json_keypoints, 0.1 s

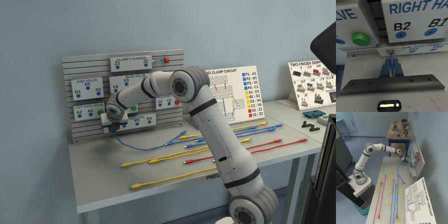R 668 -371 70, 38 -52 -77, -81 -58 0, 12. Base. Camera 149 679 606, 22 -90 -37, -97 -24 0
{"arm": {"points": [622.9, -308.1, 162.0, 681.1, -361.1, 70.0, 654.8, -380.0, 69.9]}, "base": [0.0, 0.0, 0.000]}

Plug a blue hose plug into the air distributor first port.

{"arm": {"points": [625.9, -313.1, 162.6, 679.1, -369.7, 70.7, 662.9, -381.4, 70.6]}}
